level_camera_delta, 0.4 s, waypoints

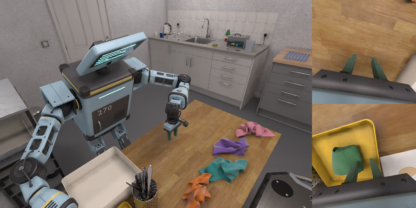R -256 848 256, 10 99 9, -70 13 -70, 34. L 72 755 788, 0 100 0, -70 0 -71, 45. Base. Camera 1651, -2 54 84, 100 4 0

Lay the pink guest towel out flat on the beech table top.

R495437511499500502503 L500500500 B500500500
